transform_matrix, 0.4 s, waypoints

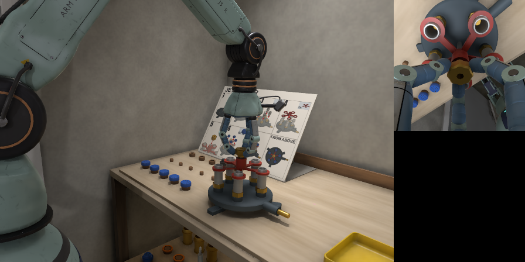R 475 -47 157, -1 0 -100, -95 -30 1, 27, tips 0 -21 146, 19 12 146, -19 10 146. Camera -91 -538 379, 63 74 -23, 76 -65 0
matrix: 0.297 -0.955 -0.010 0.475 -0.955 -0.298 0.001 -0.047 -0.004 0.009 -1.000 0.157; gripper: 0.027; thumb: 0.000 -0.021 0.146; index: 0.019 0.012 0.146; middle: -0.019 0.010 0.146

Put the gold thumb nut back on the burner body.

matrix: 0.889 -0.458 -0.015 0.474 -0.458 -0.889 -0.002 -0.048 -0.013 0.009 -1.000 0.156; gripper: 0.036; thumb: 0.000 -0.025 0.146; index: 0.022 0.014 0.146; middle: -0.022 0.014 0.146
